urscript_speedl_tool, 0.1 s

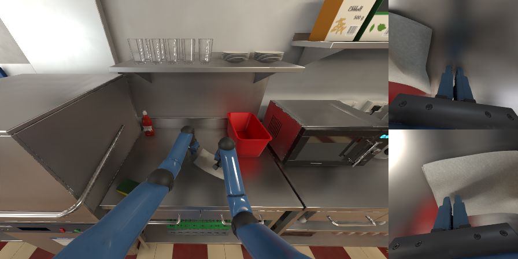R 171 632 517, 8 97 24, -88 -4 47, 9. L -6 647 640, 15 96 23, -85 0 52, 9. Camera 663, 0 58 82, 100 0 0

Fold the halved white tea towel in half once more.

speedl(in_tool([-0.054, -0.032, -0.073, -0.28, -0.22, -0.03]), a=5) # right
rq_move(230) # right
speedl(in_tool([0.000, 0.001, 0.000, 0.00, 0.00, 0.00]), a=5) # left
rq_move(229) # left
